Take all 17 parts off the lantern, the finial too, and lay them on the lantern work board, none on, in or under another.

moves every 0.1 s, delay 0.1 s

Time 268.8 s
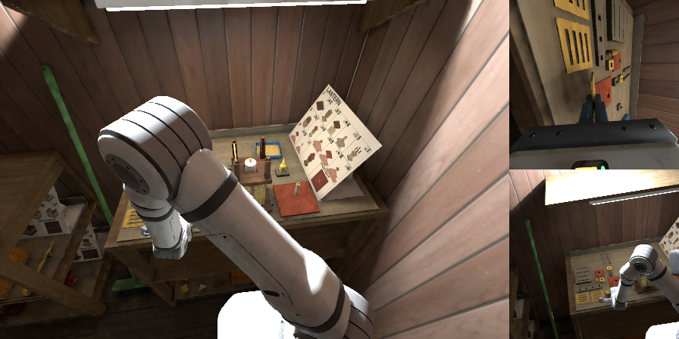C547 R442665356490559580493419558004e472542296 E494546

R500502500
R500502500
R500503500
R500503500
R500503500
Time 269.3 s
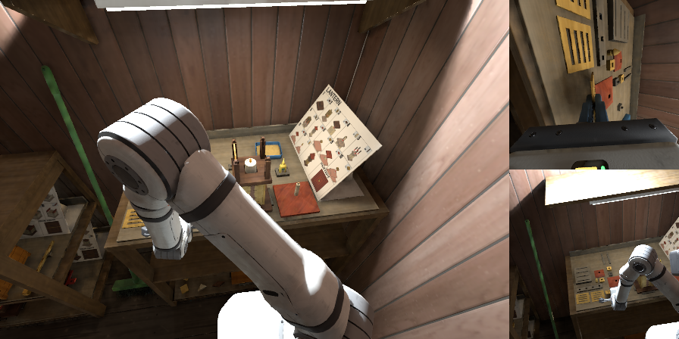C547 R442667356490559580493419558004e471543296 E494546

R500502500
R500502500
R500502500
R500502500
R500503500
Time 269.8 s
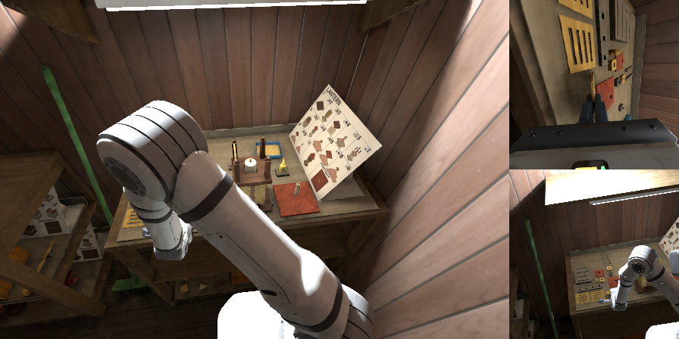C547 R442668356490559580493419558004e470544297 E494546

R500503500
R499503500
R500500500
hold
hold
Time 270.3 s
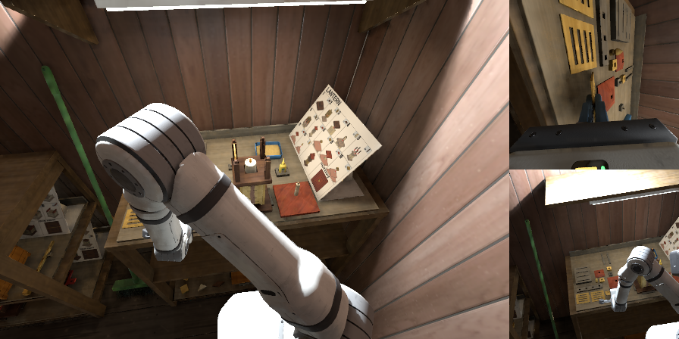C547 R442668356490558581493419558004e469545297 E494546

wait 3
R500500500500500500514
R500500500500500500508
hold
hold
R500500500500500500508
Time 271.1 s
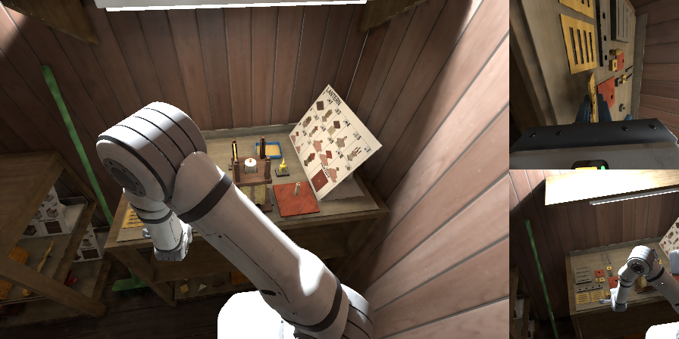C547 R442668356490558581493419558012e469545297 E494546

hold
hold
hold
R500499500500500500508
hold
R500500499500500500509
